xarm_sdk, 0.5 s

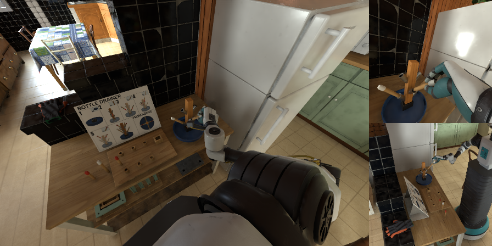R 374 -456 254, 63 -19 -75, 36 -79 50, 5, tips 16 36 124, 24 54 125, 6 56 125, -10 43 56, -22 42 51. Base. Head -42 48. Camera 48 -58 777, 50 -44 -75, -67 -75 0
arm.set_servo_cartesian([374.3, -456.5, 254.5, 146.4, -25.5, 40.5])
arm.set_gripper_position(41)
arm.move_thumb(16.0, 35.6, 124.2)
arm.move_index(23.9, 54.2, 124.6)
arm.move_middle(5.8, 56.4, 125.1)
arm.move_ring(-10.3, 42.9, 56.2)
arm.move_little(-21.9, 42.0, 51.1)
base.move(0.0, 0.0, 0.0)
head.move(-41.7, 48.3)

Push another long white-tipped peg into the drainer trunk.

arm.set_servo_cartesian([377.3, -458.0, 249.5, 146.3, -24.6, 40.1])
arm.set_gripper_position(0)
arm.move_thumb(15.5, 45.5, 121.3)
arm.move_index(22.4, 50.9, 123.3)
arm.move_middle(5.6, 48.5, 121.3)
arm.move_ring(-10.6, 42.4, 55.6)
arm.move_little(-21.3, 41.6, 51.0)
base.move(0.0, 0.2, 0.0)
